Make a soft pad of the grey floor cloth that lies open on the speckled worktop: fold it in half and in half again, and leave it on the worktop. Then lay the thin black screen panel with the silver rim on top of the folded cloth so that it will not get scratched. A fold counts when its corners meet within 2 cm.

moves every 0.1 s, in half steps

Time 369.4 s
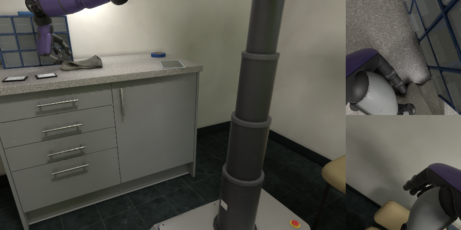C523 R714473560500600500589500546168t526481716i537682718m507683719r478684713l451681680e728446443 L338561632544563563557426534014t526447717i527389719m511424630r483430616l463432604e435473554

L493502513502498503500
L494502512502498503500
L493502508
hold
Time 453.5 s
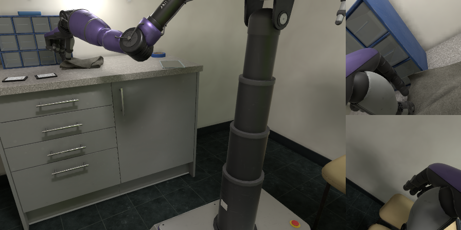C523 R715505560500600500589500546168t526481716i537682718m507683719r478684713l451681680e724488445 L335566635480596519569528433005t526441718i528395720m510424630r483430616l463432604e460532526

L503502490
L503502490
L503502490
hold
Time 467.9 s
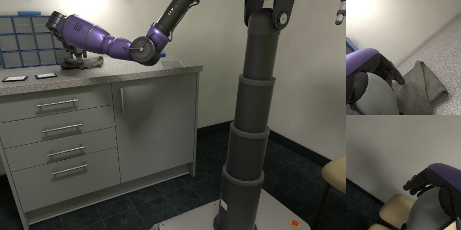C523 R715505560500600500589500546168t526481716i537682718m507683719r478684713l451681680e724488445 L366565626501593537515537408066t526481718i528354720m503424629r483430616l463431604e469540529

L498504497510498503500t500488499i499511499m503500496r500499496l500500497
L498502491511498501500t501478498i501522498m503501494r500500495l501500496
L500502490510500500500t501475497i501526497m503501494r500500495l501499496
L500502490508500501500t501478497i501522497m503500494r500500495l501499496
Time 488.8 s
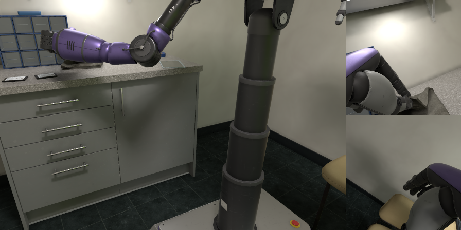C523 R715505560500600500589500546168t526481716i537682718m507683719r478684713l451681680e724488445 L368553623516570570531564429000t525430718i529407720m512421610r482425598l461427589e471538518

L480484500496478475500e534522499
L480488503494478476500e531524504
L478488504493478475500e526520505
L477488503493478475500
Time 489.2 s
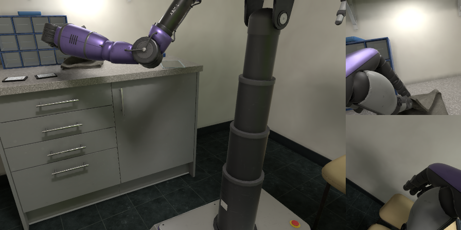C523 R715505560500600500589500546168t526481716i537682718m507683719r478684713l451681680e724488445 L365551624519570569551553432000t525430718i529407720m512421610r482425598l461427589e473539519

L478488502494480476500
L478490502494480476500
L478490504493478475500e516512498
L478490504493478475500e515512506
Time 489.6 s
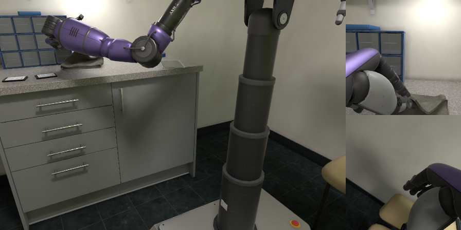C523 R715505560500600500589500546168t526481716i537682718m507683719r478684713l451681680e724488445 L361548625523569569571537439000t524430718i529407720m512421610r482425598l461427589e472539518

L478490504492478476500e510508500
L477490503492480476500e504502495
L478494504492480476500
L478496507492480476500
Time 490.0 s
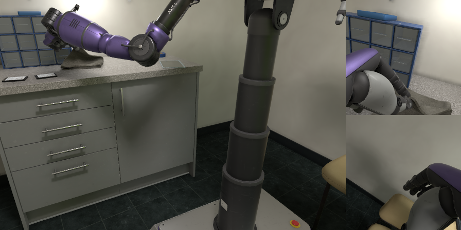C523 R715505560500600500589500546168t526481716i537682718m507683719r478684713l451681680e724488445 L357546626527567569585517450000t524430718i529407720m512421610r482425598l461427589e469537518

L478500507492480476500
L478502507492480476500
L476504506492480476500
L476504508492480476500
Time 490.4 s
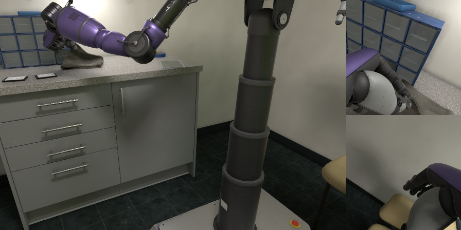C523 R715505560500600500589500546168t526481716i537682718m507683719r478684713l451681680e724488445 L352546628530565570594493466000t524430718i529407720m512421610r482425598l461427589e465534519

L477504510490480475500
L477502510490482475500
L478502507490482475500
L478504507489480476500
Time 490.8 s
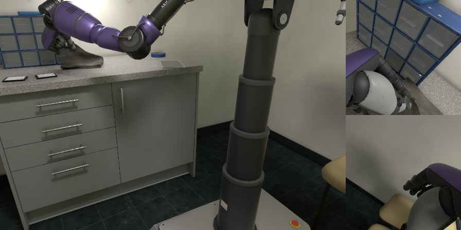C523 R715505560500600500589500546168t526481716i537682718m507683719r478684713l451681680e724488445 L348546631534562571594471481000t523430718i529407720m512421610r482425598l461427589e459530523

L476504508489480476500
L479506509490482475500e481488525
L479508509492482476500t507462485
L479512506489482476500
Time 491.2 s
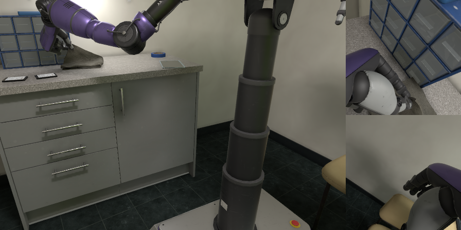C523 R715505560500600500589500546168t526481716i537682718m507683719r478684713l451681680e724488445 L344548633535559573587452497000t523430718i529407720m512421610r482425598l461427589e453525528

L482514506490482475500
L482514506490480475500
L483516508489480476500
L483518508489482476500
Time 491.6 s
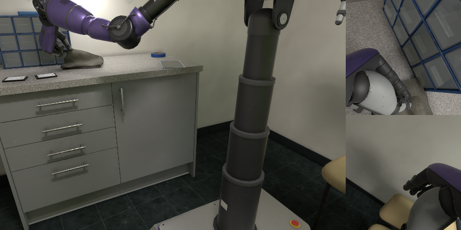C523 R715505560500600500589500546168t526481716i537682718m507683719r478684713l451681680e724488445 L341551635536555575575435513000t523430718i529407720m512421610r482425598l461427589e447520534

L482516506490482475500
L484516505490482475500
L484516505489482476500
L485514507490484477500
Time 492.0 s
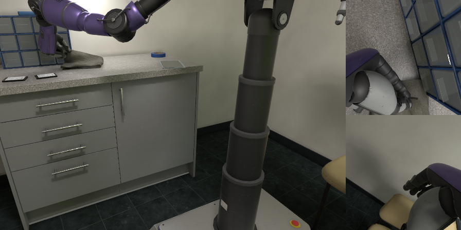C523 R715505560500600500589500546168t526481716i537682718m507683719r478684713l451681680e724488445 L338554636536552577557422526000t523430718i529407720m512421610r482425598l461427589e440513540

L488510504493488485500e489486506
hold
L496502495496500501500
hold
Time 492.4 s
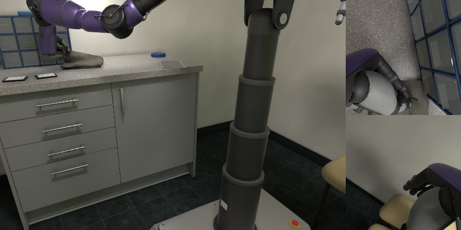C523 R715505560500600500589500546168t526481716i537682718m507683719r478684713l451681680e724488445 L338555637536552577552420530000t523430718i529407720m512421610r482425598l461427589e437509542

hold
hold
hold
L493500498
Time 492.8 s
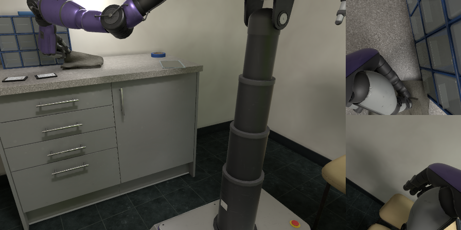C523 R714505560500600500589500546168t526481716i537682718m507683719r478684713l451681680e724488445 L338555637536553577552420530000t523430718i529407720m512421610r482425598l461427589e438509542

hold
hold
L496502501
hold
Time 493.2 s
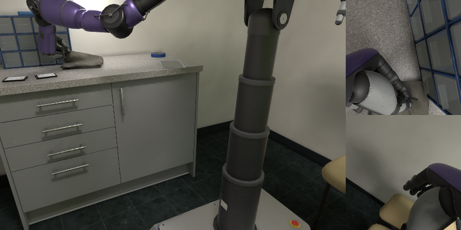C523 R715505560500600500589500546168t526481716i537682718m507683719r478684713l451681680e724488445 L337556637536553577552420530000t523430718i529407720m512421610r482425598l461427589e437509542

hold
L496500498
L496504498
L495514496
L496522495499502498500
L498524497
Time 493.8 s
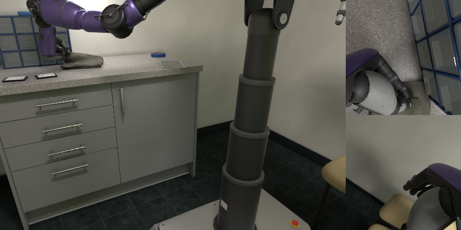C523 R715505560500600500589500546168t526481716i537682718m507683719r478684713l451681680e724488445 L337558636537553577552420530000t523430718i529407720m512421610r482425598l461427589e437509542

L496522498499502498500
L495522496497502500500
L495518496497500500500
L496516498
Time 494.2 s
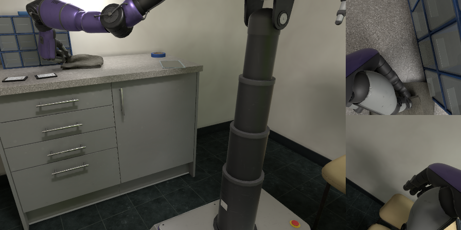C523 R715505560500600500589500546168t526481716i537682718m507683719r478684713l451681680e724488445 L337562636539553575552420530000t523430718i529407720m512421610r482425598l461427589e437508543

L496512501
L496512498
L496512498
L498512497
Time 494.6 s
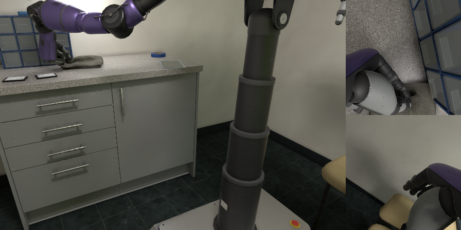C523 R715505560500600500589500546168t526481716i537682718m507683719r478684713l451681680e724488445 L337565636538553575552420530000t523430718i529407720m512421610r482425598l461427589e437509544

L499508496
L499504493
L501502492
L501502492
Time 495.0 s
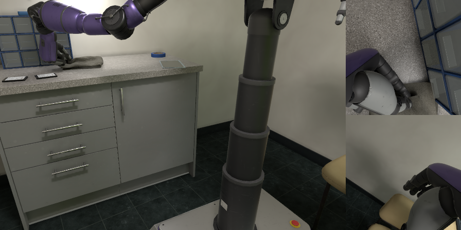C523 R715505560500600500589500546168t526481716i537682718m507683719r478684713l451681680e724488445 L338566635538554575552420531000t523430718i529407720m512421610r482425598l461427589e438510542

L502504493
L502504493
L501502494
L499500496
